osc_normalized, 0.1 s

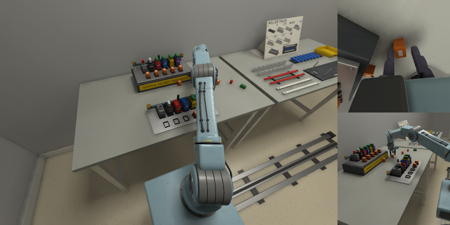R 697 -305 38, 1 -1 -100, -72 -70 0, 35. Base. Head -20 50. Camera 12 158 616, 60 -23 -77, -35 -94 0

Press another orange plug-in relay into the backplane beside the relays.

[-0.002, -0.002, -0.020, 0.000, 0.000, 0.000, 0.03, 0.000, 0.000, 0.000, 0.000, 0.000]
